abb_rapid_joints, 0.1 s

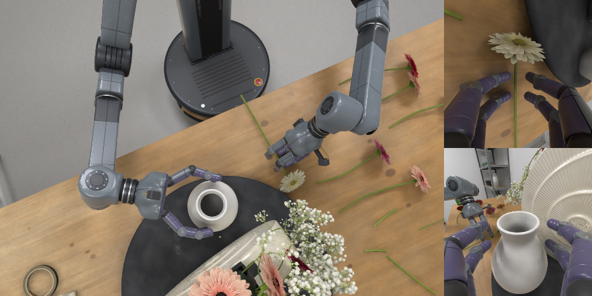R joints 18 29 16 80 -85 81 -161, 710 -325 203, 53 81 -24, 84 -55 0, 112, tips 22 -66 176, 22 65 176, -22 65 176, -22 -65 176. L joints 50 23 -52 78 -111 74 -51, 669 -77 31, 12 -50 -86, -1 -87 50, 26, tips 22 22 176, 22 -22 176, -22 -22 176, -22 22 176. Torso joints 687. Camera 740 -307 1000, -18 8 -98, 41 91 0
T_ROB_R: MoveAbsJ [18.0,29.4,16.0,79.7,-85.2,81.4,-161.2], vmax, fine, tool0;
T_ROB_R: g_MoveTo 111.7;
T_ROB_R: Set_thumb [22.1,-65.7,175.9];
T_ROB_R: Set_index [22.1,65.2,175.6];
T_ROB_R: Set_middle [-22.1,65.2,175.6];
T_ROB_R: Set_ring [-22.1,-65.2,175.6];
T_ROB_L: MoveAbsJ [50.0,23.2,-52.0,78.0,-111.2,73.7,-50.9], vmax, fine, tool0;
T_ROB_L: g_MoveTo 25.7;
T_ROB_L: Set_thumb [22.1,22.5,176.0];
T_ROB_L: Set_index [22.1,-22.5,176.1];
T_ROB_L: Set_middle [-22.1,-22.5,176.1];
T_ROB_L: Set_ring [-22.1,22.5,176.1];
Set_torso [687.3];

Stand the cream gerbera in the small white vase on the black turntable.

T_ROB_R: g_MoveTo 97.4;
T_ROB_R: Set_thumb [22.1,-55.7,175.9];
T_ROB_R: Set_index [22.1,59.2,175.6];
T_ROB_R: Set_middle [-22.1,59.2,175.6];
T_ROB_R: Set_ring [-22.1,-59.2,175.6];
T_ROB_L: MoveAbsJ [49.8,23.5,-52.0,78.1,-111.1,73.6,-51.0], vmax, fine, tool0;
T_ROB_L: g_MoveTo 16.8;
T_ROB_L: Set_thumb [22.1,17.5,176.0];
T_ROB_L: Set_index [22.1,-17.5,176.1];
T_ROB_L: Set_middle [-22.1,-17.5,176.1];
T_ROB_L: Set_ring [-22.1,17.5,176.1];
